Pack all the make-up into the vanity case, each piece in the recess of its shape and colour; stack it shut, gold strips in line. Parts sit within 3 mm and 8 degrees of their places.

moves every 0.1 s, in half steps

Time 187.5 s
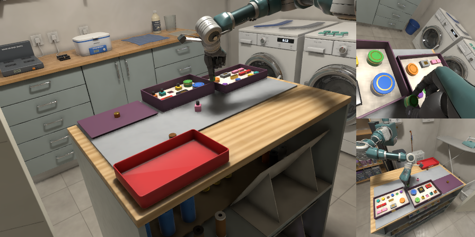C527 R525593513500600499524500597009t515530624i516564625m506545562r490542556l478542551e598525508

R590510566500498500500e608526497
R582520561
R568530549
R548538533
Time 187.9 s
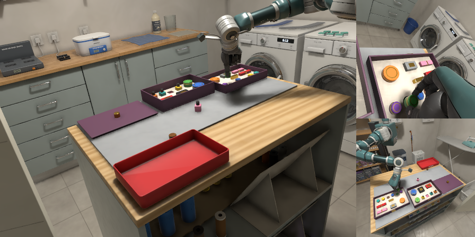C527 R540596525500600499523501597009t515531624i516564625m506545562r490542556l478542551e617529507

R525540517502498499500
R509532506
R502520499
hold
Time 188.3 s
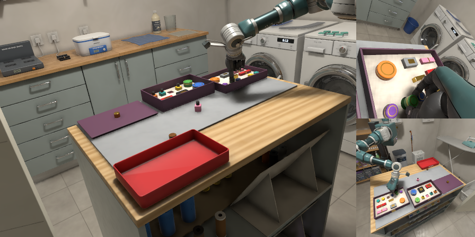C527 R545604529501600500522500597009t515530624i516564625m506545562r490542556l478542551e619528507

hold
hold
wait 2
R497498499
hold
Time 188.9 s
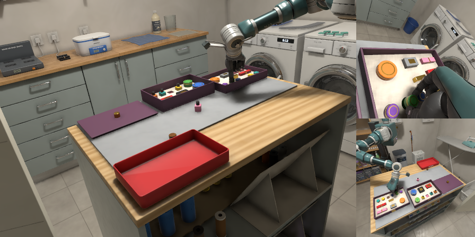C527 R545604529500600500523500597009t515530624i516564625m506545562r490542556l478542551e618528507

hold
hold
R502502499488502508500
R503506501479502511500
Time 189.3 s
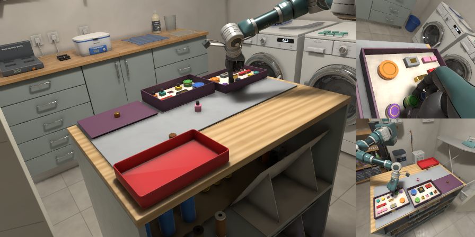C527 R544604529498600495523506597009t515530624i516564625m506545562r490542556l478542551e619528506

R504506502482500509500
R504506500
R503504501e502508499
R503502501502502499500
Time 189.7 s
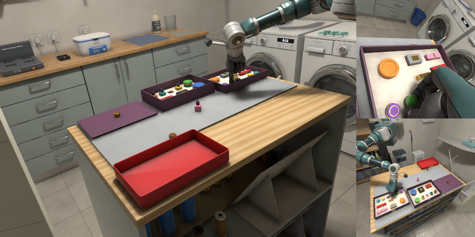C527 R545605529495599489523512597009t515530624i516564625m506545562r490542556l478542551e622529506

R500500500508502497500
R500502496513500494500
R498504494515500493500
R498504494511500495500
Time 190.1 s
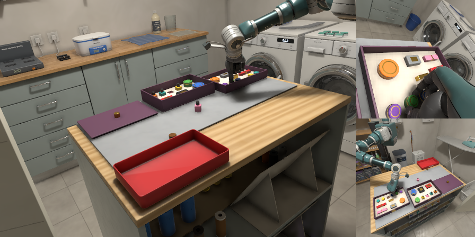C527 R545606529499600497524503597009t515530624i516564625m506545562r490542556l478542551e619529506

R498502494508500497500
hold
hold
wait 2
Rt500508498i500494499r500501500
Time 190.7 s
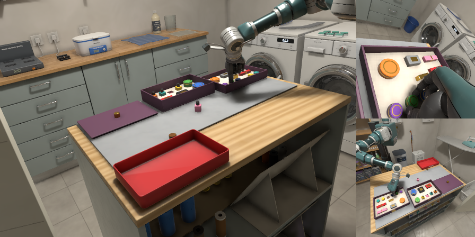C527 R544606529499600499523501597009t515530624i516564625m506545562r490542556l478542551e618528507

Rt500503499i500498499r500501500
R502500499t500499500i500501500r500499500
Rt500498500r500499500
Rt500498500i500501500
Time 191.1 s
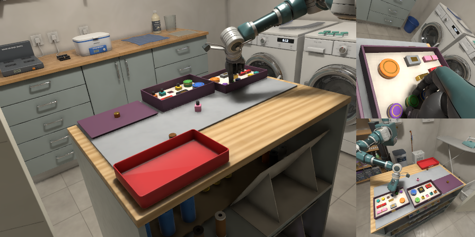C527 R544607529499600499523501597011t515529624i515566625m506545562r490542556l478542551e618528507

Rt500498500i500501500
hold
R501498497t500498500m500499502r500500502l500499501
R501496497i500501500m500499507r500500504l500498504
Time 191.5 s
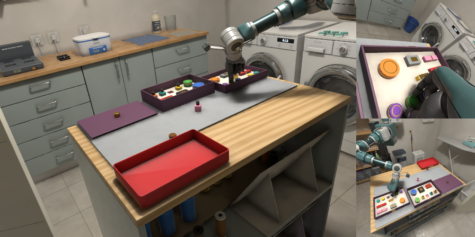C527 R545607529499600499523501597014t515527624i515567625m506545563r490542556l478542551e618528507

R501488497t500498500m500498507r500499503l501497504
R501478497i500501500m500498505r500499506l501499505
R497462492m500499504
R489450486r500499504l500500503
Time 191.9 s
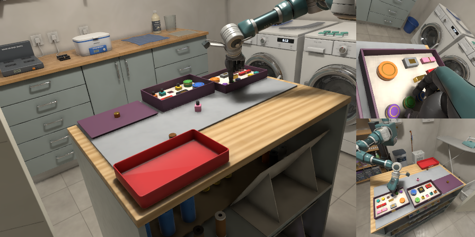C527 R544604529499600499523501597015t515525624i515568625m506543570r490541562l479539556e619528507

R462450467500502500500r500500502
R438460447500504500500m500500502r500500502l500500502
R421474432500504500500m500501502
R418486424500504500500l501500501
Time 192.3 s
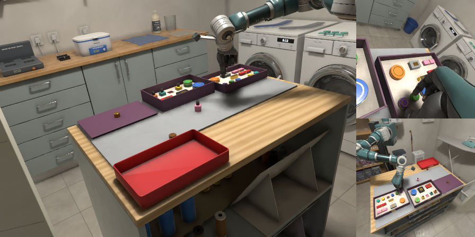C527 R534594519499600499525501597015t515525624i515568625m507543573r490541565l478540559e608526508

R420494421500504500500
R424498418500506500500
R429502415500506500500m500500501
R432504413500504500500
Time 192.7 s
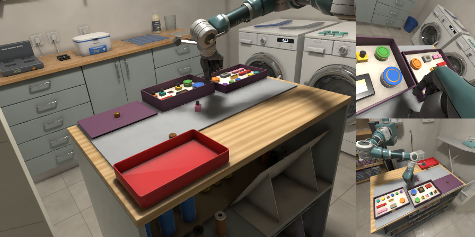C527 R518594503499600499529501596015t515525624i515568625m507543574r490541566l479539559e586523506

R435504411500504500500
R438504407500504500500
R443504404500504500500
R446504402500504500500
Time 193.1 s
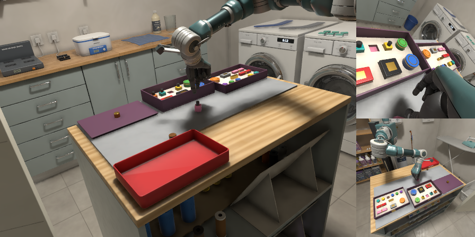C527 R505595484500600500532500595015t515525624i515568625m507543574r490541566l479539559e565522499

R450506401500506500500
R454508399
R457508397500504500500
R462506396501504502500
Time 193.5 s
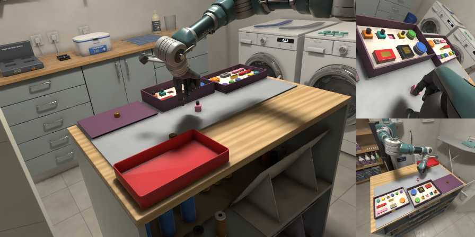C527 R496597466500600500535500594015t515525624i515568625m507543574r490541566l479539559e548524487

R465508394499506503500
R469508394498504501500
R474510398500504500500
R480510406500504500500
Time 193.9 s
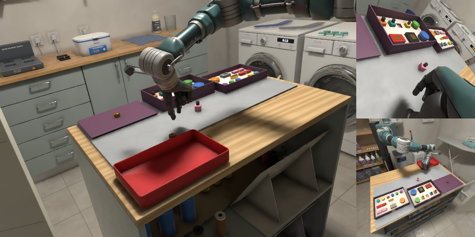C527 R488599442500600500538500592015t515525624i515568625m507543574r490541566l479539559e535527472

R485510422
R489510438500502500500e462456437
R495514463e471454452
R496510483
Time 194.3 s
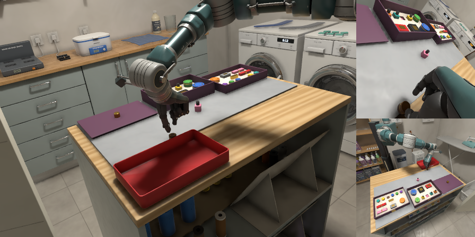C527 R486602430500600501540499592015t515525624i515568625m507543574r490541566l479539559e528522460

R504512495
R503502501498500501500
hold
hold
